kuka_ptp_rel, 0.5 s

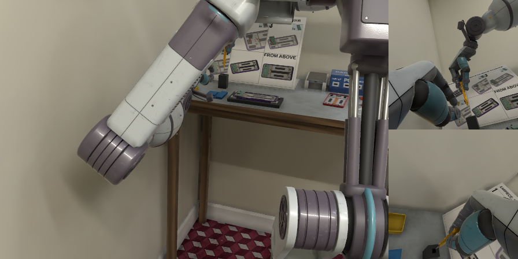R joints 112 5 -96 82 -118 48 -138, 750 319 977, 5 8 -100, 68 73 9, 0, tips 22 47 153, 24 69 155, 9 56 79. L joints 0 34 8 117 24 14 24, 609 362 908, 88 -31 -36, -41 -10 -91, 0, tips 22 -45 154, 25 -71 155, 9 -55 93. Torso joints 463. Base. Camera -817 214 1254, 92 13 -37, 15 -99 3

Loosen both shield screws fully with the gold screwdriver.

R: PTP_REL {A1 -0.31, A2 0.23, A3 0.09, A4 -0.91, A5 3.62, A6 -2.10, A7 -6.37}
R: SET_thumb({thumb_x 0.5, thumb_y -9.7, thumb_z 4.4})
R: SET_index({index_x -1.5, index_y 9.5, index_z 4.8})
L: GRIP(0.6)
